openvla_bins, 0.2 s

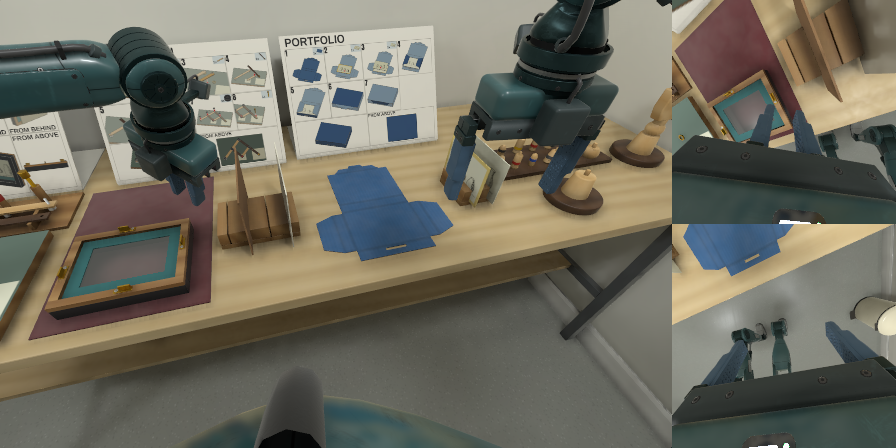R 196 -47 379, 0 71 70, 99 -7 7, 110. L -235 -52 509, -18 53 83, 87 48 -12, 28. Base. Camera 489, 0 -71 -70

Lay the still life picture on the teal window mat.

128 128 128 128 128 128 255 147 116 135 123 117 102 64 128 128 128
